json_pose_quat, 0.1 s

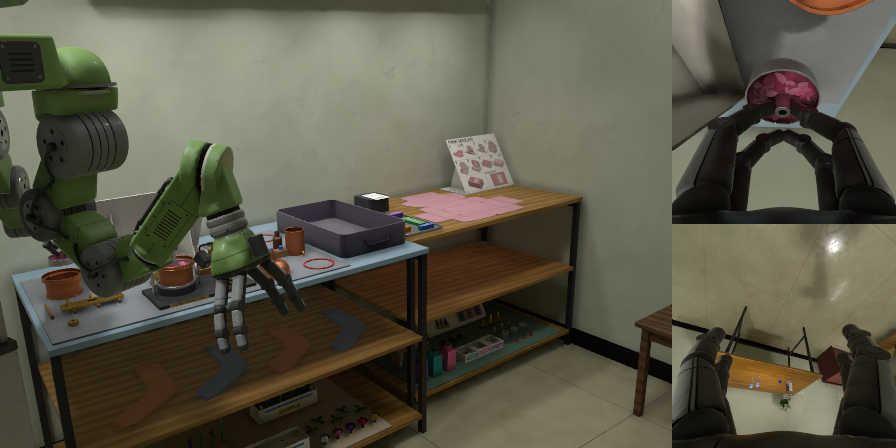R 105 -567 1069, 3 -34 -94, 100 8 0, 126, tips 18 -74 147, 18 74 147, -18 74 147, -18 -74 147. L 497 688 891, 15 40 -90, -94 34 0, 12, tips 19 12 146, 18 -16 146, -18 -5 145, -18 5 145. Base. Camera -520 -1149 1454, 79 56 -26, 57 -82 -4
{"right": {"position": [0.105, -0.567, 1.069], "rotation": [0.128, 0.667, 0.724, -0.117], "gripper": 0.126, "thumb": [0.018, -0.074, 0.147], "index": [0.018, 0.074, 0.147], "middle": [-0.018, 0.074, 0.147], "ring": [-0.018, -0.074, 0.147]}, "left": {"position": [0.497, 0.688, 0.891], "rotation": [0.180, -0.559, 0.800, 0.126], "gripper": 0.012, "thumb": [0.019, 0.012, 0.146], "index": [0.018, -0.016, 0.146], "middle": [-0.018, -0.005, 0.145], "ring": [-0.018, 0.005, 0.145]}, "base": [0.000, 0.000, 0.000]}

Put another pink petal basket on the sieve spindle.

{"right": {"position": [0.105, -0.568, 1.069], "rotation": [0.127, 0.667, 0.725, -0.116]}, "left": {"position": [0.471, 0.645, 0.924], "rotation": [0.171, -0.584, 0.783, 0.127], "gripper": 0.000, "thumb": [0.019, 0.001, 0.141], "index": [0.018, 0.000, 0.140], "middle": [-0.018, 0.008, 0.138], "ring": [-0.018, -0.008, 0.138]}}
